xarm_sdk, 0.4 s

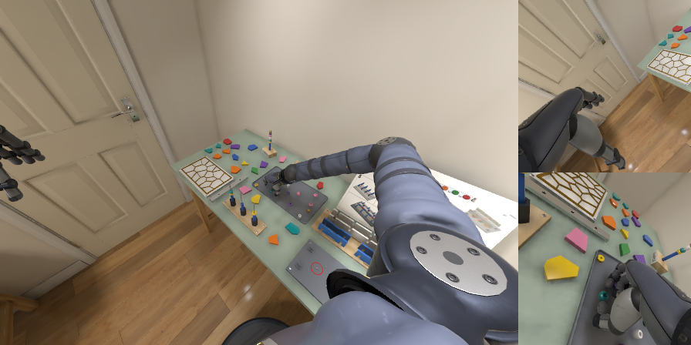R 569 -379 9, 0 0 -100, 100 8 0, 14, tips 17 26 106, 17 68 108, 7 43 74, -10 40 66, -21 39 60. L 549 216 439, 0 0 -100, -100 0 0, 96, tips 15 12 123, 21 -106 124, 4 -106 125, -13 -107 122, -28 -104 102. Base. Head -31 44. Camera 121 -42 664, 62 -37 -69, -51 -86 0
right.set_servo_cartesian([569.4, -378.6, 8.5, 180.0, 0.0, 94.8])
right.set_gripper_position(128)
right.move_thumb(17.2, 26.0, 106.2)
right.move_index(17.1, 67.8, 107.7)
right.move_middle(6.6, 43.1, 74.1)
right.move_ring(-9.7, 40.4, 65.9)
right.move_little(-21.0, 38.9, 59.8)
left.set_servo_cartesian([549.1, 216.3, 438.6, 179.9, 0.0, -89.9])
left.set_gripper_position(850)
left.move_thumb(15.1, 12.0, 123.1)
left.move_index(21.1, -105.7, 124.2)
left.move_middle(4.0, -106.2, 125.3)
left.move_ring(-12.6, -106.9, 121.5)
left.move_little(-28.1, -104.4, 102.2)
base.move(0.0, 0.0, 0.0)
head.move(-30.8, 43.5)

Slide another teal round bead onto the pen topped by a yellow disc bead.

right.set_servo_cartesian([569.5, -379.6, 1.7, 180.0, 0.0, 94.4])
right.set_gripper_position(129)
right.move_thumb(18.0, 26.1, 106.2)
right.move_index(17.0, 68.3, 107.7)
right.move_middle(6.6, 43.4, 73.4)
right.move_ring(-9.8, 40.4, 65.4)
right.move_little(-21.6, 38.8, 59.9)
left.set_servo_cartesian([548.7, 216.5, 438.8, 179.9, 0.0, -89.9])
head.move(-30.7, 43.6)
